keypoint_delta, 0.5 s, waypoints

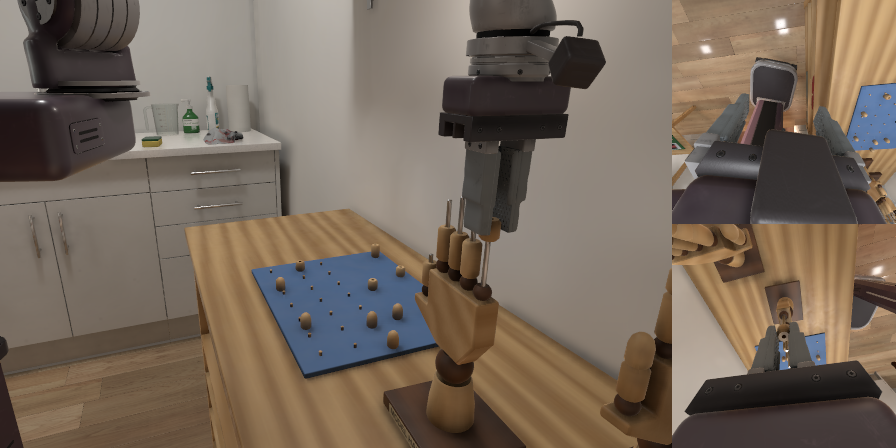R 142 122 393, -1 100 0, -95 -1 -32, 18. L -470 118 867, 0 100 0, 100 0 8, 94. Base. Camera 394, 0 31 95, 100 0 0

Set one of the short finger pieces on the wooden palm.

R500503501484499495517499506 L500500500 B500500500
